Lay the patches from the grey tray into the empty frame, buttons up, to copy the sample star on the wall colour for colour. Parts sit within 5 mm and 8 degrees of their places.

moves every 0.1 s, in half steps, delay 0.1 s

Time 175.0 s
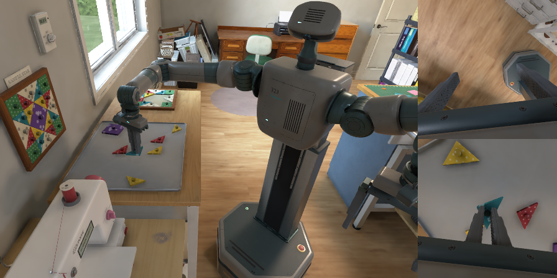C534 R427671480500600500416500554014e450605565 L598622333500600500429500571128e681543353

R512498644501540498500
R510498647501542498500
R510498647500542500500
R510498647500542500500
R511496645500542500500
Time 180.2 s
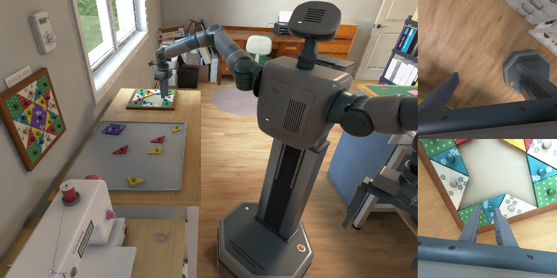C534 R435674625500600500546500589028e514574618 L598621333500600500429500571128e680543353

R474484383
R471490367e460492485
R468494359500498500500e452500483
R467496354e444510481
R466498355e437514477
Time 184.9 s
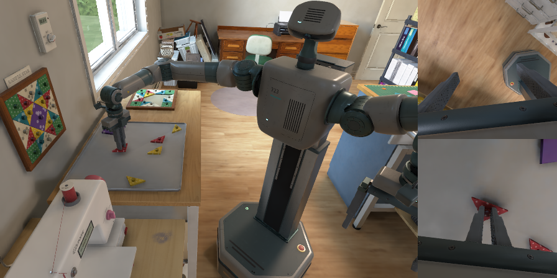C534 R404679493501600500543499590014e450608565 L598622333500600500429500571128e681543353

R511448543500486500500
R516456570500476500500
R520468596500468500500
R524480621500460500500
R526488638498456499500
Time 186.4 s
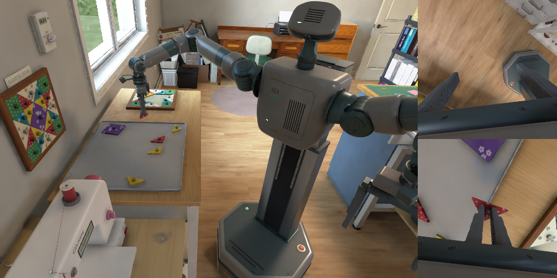C534 R417671567501600500460500592014e488579607 L598621333500600500429500571128e680543353

R530500647502450501500e567478535
R529502649502450501500e563480530
R529504649500450500500e556488527
R528504648500450500500e551496524
R528508639500452500500e546502521
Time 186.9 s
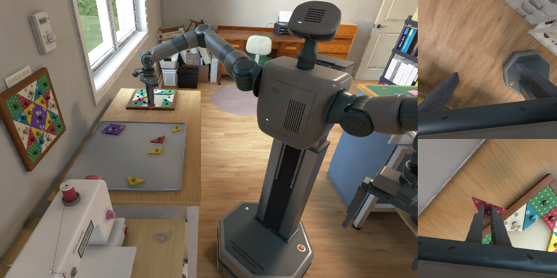C534 R422671596500600500431500572014e500575613 L598621333500600500429500571128e680543353

R525512628502456501500e534508517
R523516607502464501500e523512513
R519518586502472501500
R514516561502480501500
R510512540502486501500
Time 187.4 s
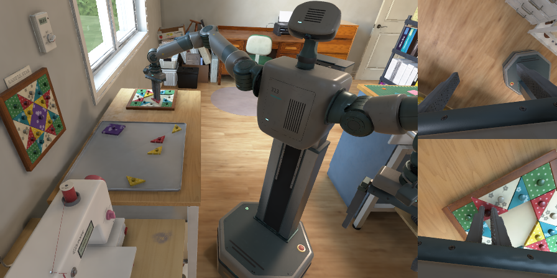C534 R426675617500600500415500553014e506578616 L598621333500600500429500571128e680543353

R508506523
hold
hold
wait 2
R500506500
R499516497
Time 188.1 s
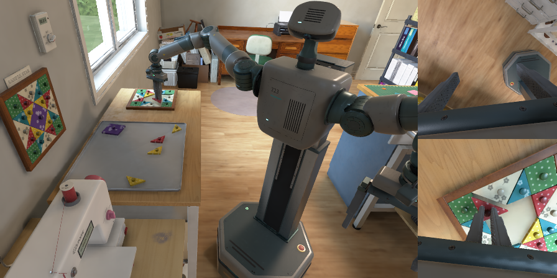C534 R427676620500600501414499550014e506578616 L598621333500600500429500571128e680543353

R499526497
R501528498
R505522496
R508516493
R509510491
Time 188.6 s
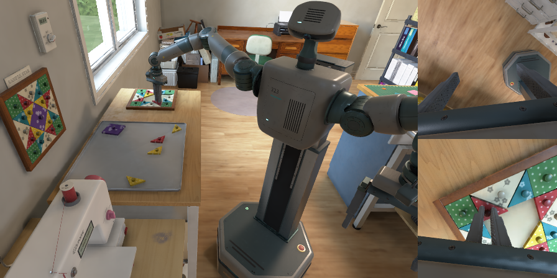C534 R426681620500600501414499551014e504579616 L598621333500600500429500571128e680543353

R507506495500498500514
hold
hold
hold
hold
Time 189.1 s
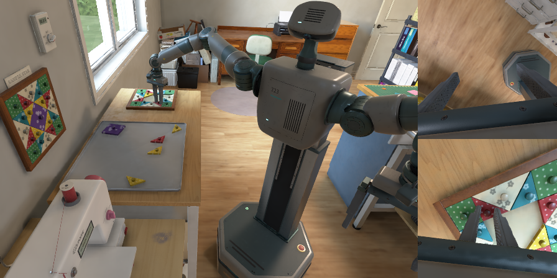C534 R427682619500600501413500550028e504579616 L598621333500600500429500571128e680543353

R502490501
R503480499
R504466497
R504456493
R507452479e516486504
R509454459500502500500
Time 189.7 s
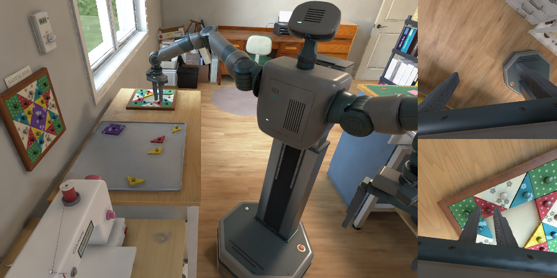C534 R427676618500600501413499550028e506577616 L598621333500600500429500571128e680543353

R515462431
R519470408
R523482385498502499500
R525490368e494486494
R526496359498502499500e488492493
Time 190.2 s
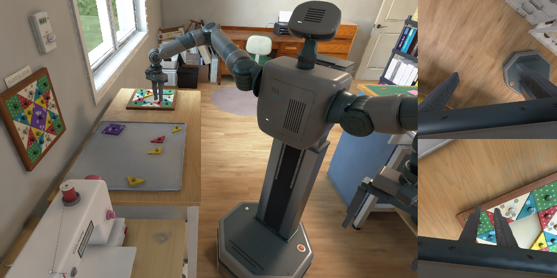C534 R431671599500600501414499551028e508573616 L598622333500600500429500571128e680543353

R526498354e478496490
R526498354500502500500e470500488
R528498355e462506486
R528498355498502499500e454514484
R528498355498502499500e444520478
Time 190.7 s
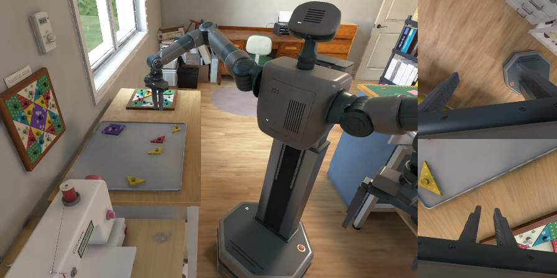C534 R436671570500600502415499552028e502573613 L598621333500600500429500571128e680543353

R525500356e437526474
R525500356498502499500e427532466
R523504355e422540464
R526508354497504501500e417546456
R524518362
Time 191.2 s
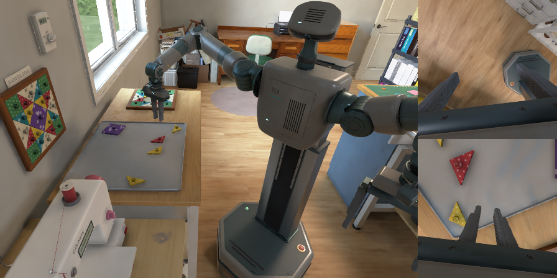C534 R440672541500600501415500553028e487579607 L598621333500600500429500571128e680543353

R523524376
R519528396
R516528417
R513524443
R508518461
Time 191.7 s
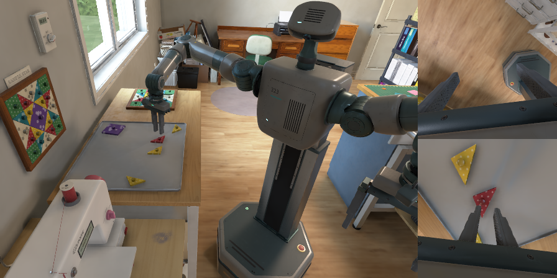C534 R444677520500600501416500554028e473589597 L598622333500600500429500571128e680543353

R506510481500502500500
R503504490
hold
hold
hold
R503510502
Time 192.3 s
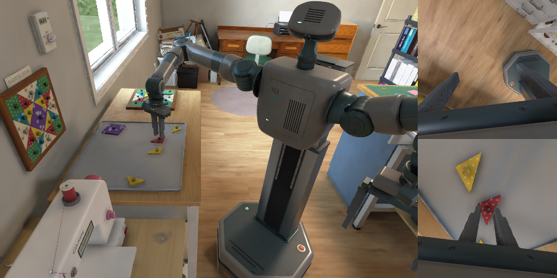C534 R444679518500600501417500555028e471590595 L598622333500600500429500571128e680543353

R503520502
R503526502
R502524501
R502518501
R502510501
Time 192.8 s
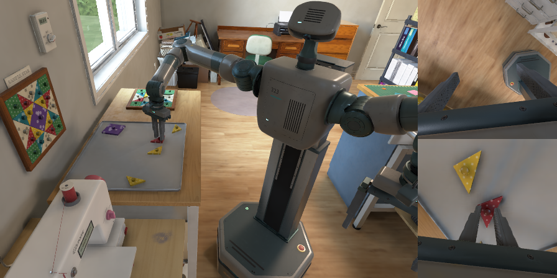C534 R444683518500600501417500555028e470591594 L598622333500600500429500571128e680543353

R502504501
hold
hold
R502498501500500500479
hold
hold
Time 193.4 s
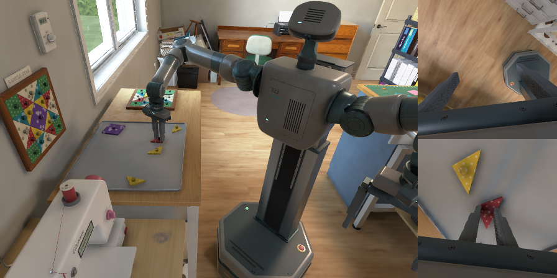C534 R444684518500600501417500555015e470591594 L598622333500600500429500571128e680543353

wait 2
R502488501
R503476502
R503460504
R502450505500502500500
R500446512500508500500
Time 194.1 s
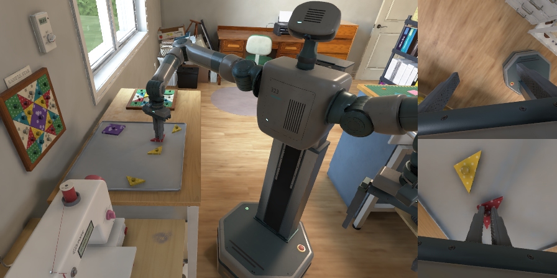C534 R445680518500600501416500555014e471590595 L598622333500600500429500571128e680543353

R500448521500514500500
R500458537500524500500
R498468549500532500500
R497480563500540500500
R495490571500546500500e550472537
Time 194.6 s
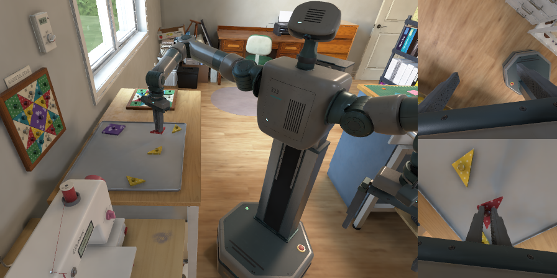C534 R444672524500600501425500566014e478585600 L598622333500600500429500571128e680543353

R494496577500548500500e551474535
R496498578500550500500
R496498578500550500500
R498498579500550500500
R496498578502550501500
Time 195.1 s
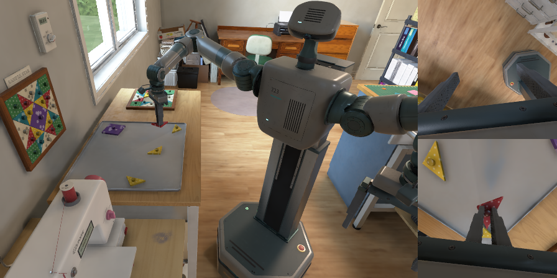C534 R443671539501600500451500587014e488579607 L598621333500600500429500571128e680543353

R498498579502550501500
R498498579502550501500
R498498579500550500500
R498498579500550500500e547486522
R496498578500550500500e544488520
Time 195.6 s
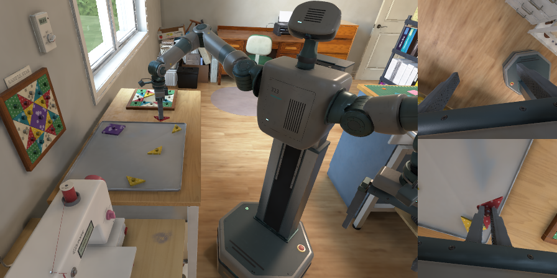C534 R442671554501600500484500599014e498574612 L598622333500600500429500571128e680543353

R496498578502550501500
R496498578502550501500
R499498577502550501500
R498498579500550500500
R498498579500550500500
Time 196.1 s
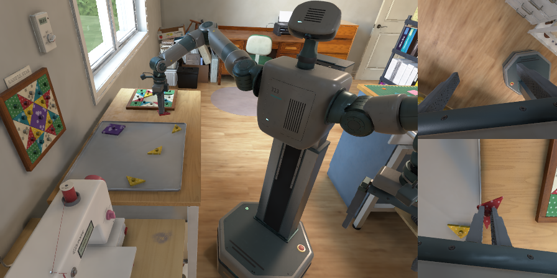C534 R441671570501600500519499598014e505571614 L598622333500600500429500571128e680543353

R498498579500550500500
R498496579502550501500
R498496579502550501500e527496508
R497496576502550501500
R497498576499550502500
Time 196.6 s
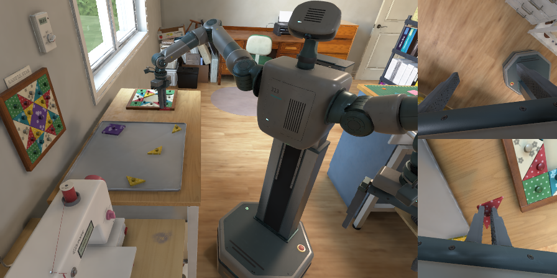C534 R440671585501600500552499586014e511569616 L598622333500600500429500571128e680543353

R497498576500550500500
R496498578500550500500
R496498578502548501500
R498500579502550501500
R498498579502550501500e511502504
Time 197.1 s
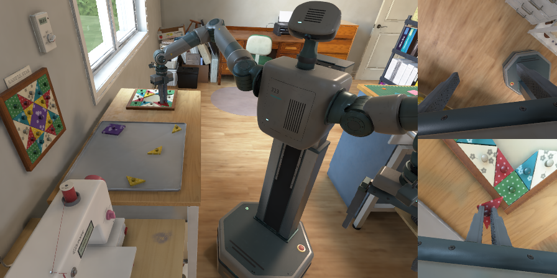C534 R438671601501600500578500563014e514568617 L598621333500600500429500571128e680543353

R498498579502550501500
R498498579500550500500
R496498578500550500500
R496498578502550501500
R497498576502550501500
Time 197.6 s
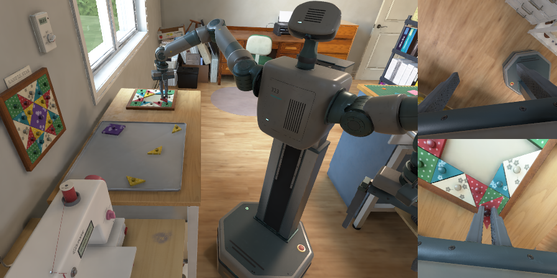C534 R437671616501600499595499532014e514569617 L598621333500600500429500571128e680543353

R497496576502550501500
R498498579502550501500e495514502
R498498579500550500500
R496498578502548501500
R496502578500548500500
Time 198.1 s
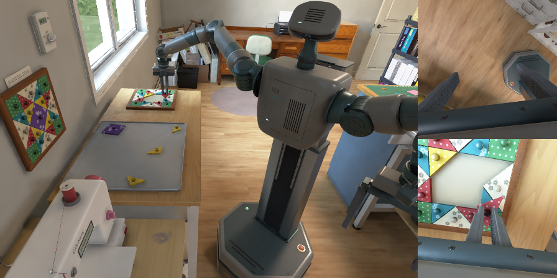C534 R436671632500600499600500498014e513572617 L598622333500600500429500571128e680543353

R497504576502548501500
R497510571502548501500
R498514565502544501500
R499518556502536501500
R498518545502528501500
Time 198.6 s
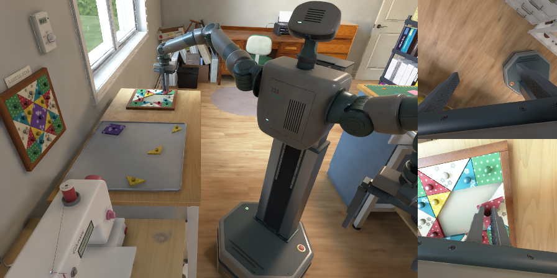C534 R435673646500600499594500466014e508576616 L598621333500600500429500571128e680543353

R499516531502520501500
R501510519502514501500
R503504511
hold
hold
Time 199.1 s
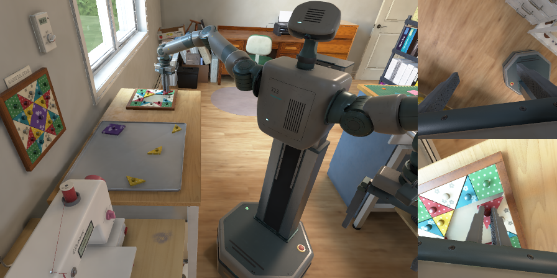C534 R435676651500600500589500454014e506578616 L598621333500600500429500571128e680543353

hold
R502510501498500499500
R502520501
R502528501
R502528501
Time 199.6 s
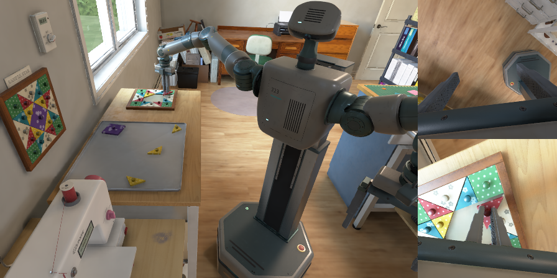C534 R435679652500600499589499454014e504580616 L598621333500600500429500571128e680543353

R507522504
R510516506e510512503
R511510504
R510506503500500500515
R504502500500500500514
